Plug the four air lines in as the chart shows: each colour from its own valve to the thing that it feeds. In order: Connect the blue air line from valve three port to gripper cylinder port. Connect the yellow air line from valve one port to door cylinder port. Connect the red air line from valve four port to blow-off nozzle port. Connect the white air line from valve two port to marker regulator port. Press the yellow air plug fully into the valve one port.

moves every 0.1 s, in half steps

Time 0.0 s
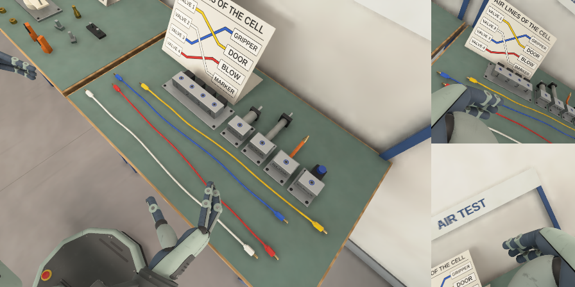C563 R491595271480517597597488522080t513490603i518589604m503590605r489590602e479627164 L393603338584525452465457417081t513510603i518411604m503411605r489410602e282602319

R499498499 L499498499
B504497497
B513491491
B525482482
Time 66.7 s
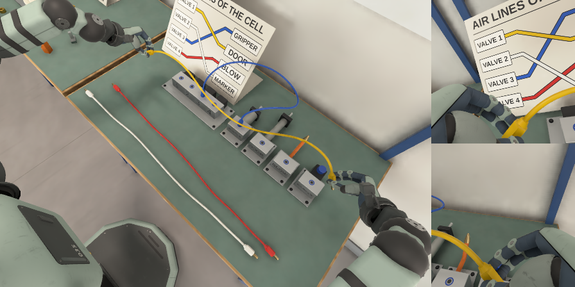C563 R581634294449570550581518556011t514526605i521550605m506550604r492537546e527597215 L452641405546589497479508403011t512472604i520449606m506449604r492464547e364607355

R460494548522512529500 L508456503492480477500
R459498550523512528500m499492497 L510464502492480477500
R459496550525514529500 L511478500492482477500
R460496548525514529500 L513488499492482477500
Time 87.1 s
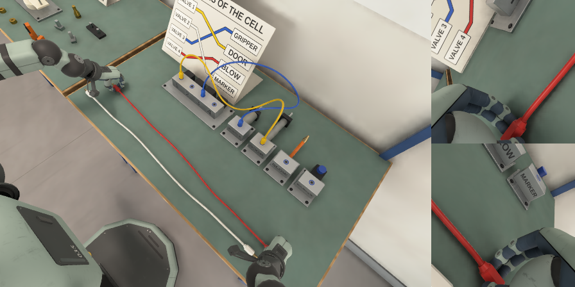C563 R551682254507599492573501568013t512525604i520551605m505551605r492534552e522622176 L416681398492599507428499431013t513474604i520448605m506448605r492466552e342618348

Rr500500498 Lr500500498
Ri500496499r500500498 Lr500500498
Rt501511497i500495499m500495498r500500498 Lt501491497i499505499m499505498r500500498
Rt502518494i499492498m500492497r500501498 Lt501484495i498508498m499508497r500499498
R499498499t502521492i498490497m499490496 L499498499t502481493i498510497m499510496
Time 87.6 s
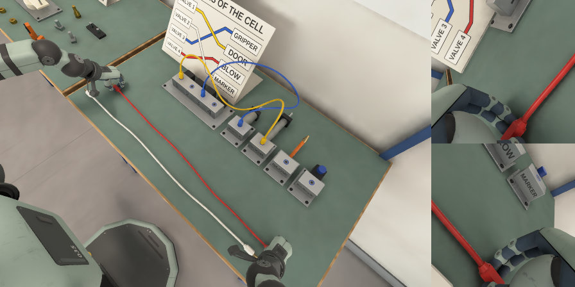C563 R551682254507599492573501568012t512526604i520550605m506550605r492534549e522622176 L416681398492599507428499431012t513473604i520448605m505449605r492466549e342618348

R496488501t502521492r500501498 L502488496t502481493r500499499
R493474504i498490496 L503474494t502481493m500510496r500499499
R491458505r500501499 L507458493
R491454505r500501499 L509452492r500499499
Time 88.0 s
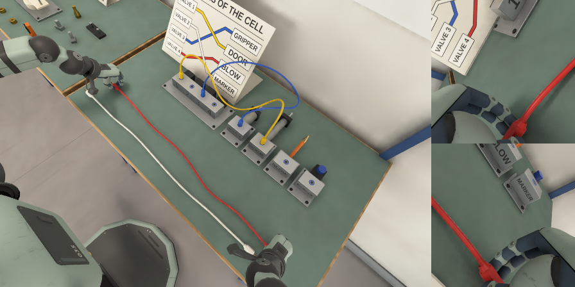C563 R550677255507599492573501568011t513526604i520550605m504550605r492535547e523620177 L416676397492599507428499431011t513473604i519449605m505450605r492465548e342616348

R494470503 L504468493
L502488496
R499496501
hold
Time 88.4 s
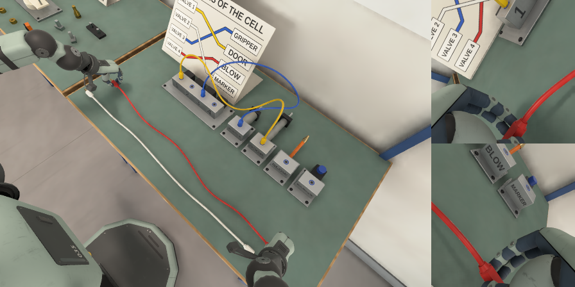C563 R550673255507599491573501568011t513526604i520550605m504550605r492536547e523619178 L417672396492599507428499431011t513473604i519449605m506450605r492464547e343615348

R499498499
hold
R501494501503502500500 L503490497499498496500
R507484510508506503500 L509478497495496491500
R512472519515510505500 L516460496489492483500
